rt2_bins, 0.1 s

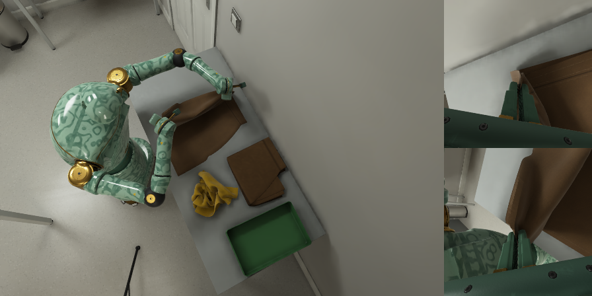R 364 100 980, -36 46 -81, 86 -17 -48, 4. L 659 388 899, 13 44 -89, 13 -90 -42, 5. Base. Camera 692 -408 2224, -1 33 -94, 98 20 6

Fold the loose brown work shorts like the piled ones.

0 132 123 122 128 129 127 248 131 124 126 129 128 128 249 128 128 128
